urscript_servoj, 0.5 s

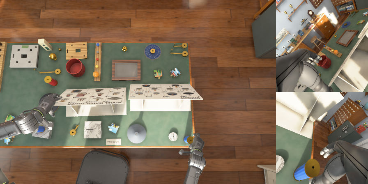R joints 19 65 -17 76 60 -51 10, 529 -548 935, 0 0 -100, 97 -22 0, 62, tips 13 2 104, 20 77 106, 5 77 105, -8 34 56, -18 33 50. L joints 96 60 -82 119 67 -81 59, 516 216 1158, 0 0 -100, -100 0 0, 81, tips 13 10 103, 18 -89 104, 3 -90 105, -11 -90 102, -24 -88 86. Torso joints 798. Base. Camera 510 -218 2115, 19 5 -98, 26 -97 0
servoj([0.3392, 1.1268, -0.3025, 1.3249, 1.0468, -0.8942, 0.1672]) # right
rq_move(58) # right
set_thumb([0.013, 0.002, 0.104]) # right
set_index([0.020, 0.077, 0.106]) # right
set_middle([0.005, 0.077, 0.105]) # right
set_ring([-0.008, 0.034, 0.056]) # right
set_little([-0.018, 0.033, 0.050]) # right
servoj([1.6758, 1.0471, -1.4306, 2.0705, 1.1755, -1.4116, 1.0368]) # left
rq_move(0) # left
set_thumb([0.013, 0.010, 0.103]) # left
set_index([0.018, -0.089, 0.104]) # left
set_middle([0.003, -0.090, 0.105]) # left
set_ring([-0.011, -0.090, 0.102]) # left
set_little([-0.024, -0.088, 0.086]) # left
set_torso([0.798])
set_base([0.000, 0.000, 0.0000])

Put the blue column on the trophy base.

servoj([0.3375, 1.1017, -0.3118, 1.3019, 1.0252, -0.8736, 0.1712]) # right
rq_move(57) # right
